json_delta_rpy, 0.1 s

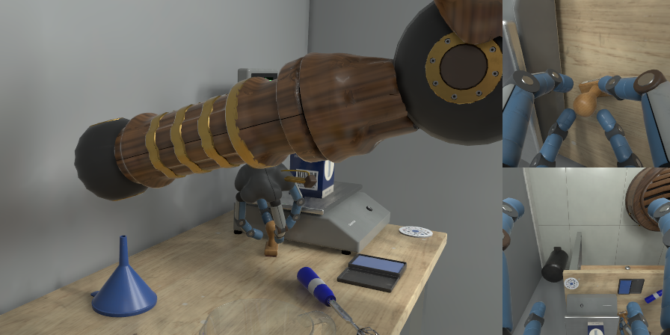R 523 -490 429, 0 0 -100, 0 100 0, 195, tips 0 -110 179, 109 0 179, 0 109 179, -109 0 179. L 809 152 63, 29 -28 -91, -96 -5 -29, 51, tips 0 36 179, 37 0 179, 0 -35 179, -36 0 179. Camera -282 546 422, 94 -29 -19, -29 -96 2

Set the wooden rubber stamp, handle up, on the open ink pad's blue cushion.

{"left": {"grip": 0.20, "thumb": {"thumb_x": 0.0, "thumb_y": -1.4, "thumb_z": 0.1}, "index": {"index_x": -1.7, "index_y": 0.0, "index_z": 0.2}, "middle": {"middle_x": 0.0, "middle_y": 1.6, "middle_z": 0.1}, "ring": {"ring_x": 1.4, "ring_y": 0.0, "ring_z": 0.2}}}
